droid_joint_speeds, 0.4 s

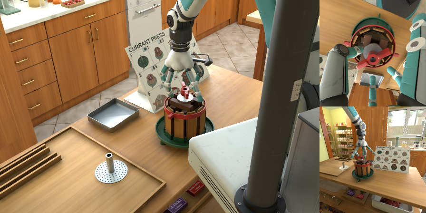R joints -4 29 109 0 42 -75, 565 35 219, 0 0 -100, 19 98 0, 82, tips 0 -50 147, 113 -37 129, 29 39 147, -29 39 147, -113 -37 129. Torso joints 830. Base. Camera -372 504 847, 77 -32 -56, -40 -92 -3

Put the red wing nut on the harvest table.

[0.05, -0.04, 0.10, 0.00, -0.06, -0.05, 0.56, 0.000, 0.011, 0.000, 0.000, 0.000, 0.000, -0.010, -0.013, 0.000, 0.010, -0.015, 0.000, 0.000, 0.000, 0.000, 0.000, 0.000, 0.000, 0.000]
